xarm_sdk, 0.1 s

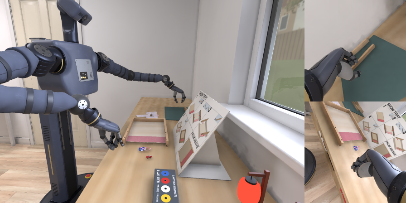R 362 -209 73, 0 0 -100, 67 74 0, 0, tips 12 49 121, 21 49 125, 3 50 125, -12 51 122, -28 87 110. L 600 545 106, 12 2 -99, -99 0 -12, 26, tips 15 -26 124, 21 -67 126, 4 -68 125, -13 -68 122, -28 -70 109. Base. Camera 667 -733 408, -22 95 -24, 97 23 2
right.set_servo_cartesian([362.1, -209.0, 73.1, 179.9, 0.2, 138.1])
right.set_gripper_position(0)
right.move_thumb(12.3, 48.5, 121.3)
right.move_index(20.6, 48.7, 124.7)
right.move_middle(3.2, 49.6, 124.8)
right.move_ring(-12.1, 50.9, 121.8)
right.move_little(-27.6, 86.9, 109.9)
left.set_servo_cartesian([600.5, 545.2, 106.1, -173.3, 0.9, -89.6])
left.set_gripper_position(233)
left.move_thumb(15.2, -26.0, 124.4)
left.move_index(21.2, -66.9, 125.5)
left.move_middle(3.8, -67.7, 125.3)
left.move_ring(-12.7, -67.7, 121.6)
left.move_little(-27.6, -69.6, 109.3)
base.move(0.0, 0.0, 0.0)

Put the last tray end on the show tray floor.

right.set_servo_cartesian([362.7, -209.1, 72.8, 180.0, 0.1, 138.1])
right.set_gripper_position(4)
right.move_thumb(19.6, 74.2, 105.5)
right.move_index(19.1, 31.0, 116.4)
right.move_middle(5.2, 41.0, 120.3)
right.move_ring(-12.2, 51.6, 121.8)
right.move_little(-27.6, 88.2, 109.8)
left.set_servo_cartesian([601.4, 545.0, 105.5, -173.4, 0.9, -89.6])
left.set_gripper_position(236)
left.move_thumb(15.1, -25.6, 124.4)
left.move_index(21.3, -67.4, 125.4)
left.move_middle(3.7, -68.0, 125.2)
left.move_ring(-12.7, -67.3, 121.8)
left.move_little(-27.6, -69.4, 108.8)
base.move(48.6, 0.0, 0.0)
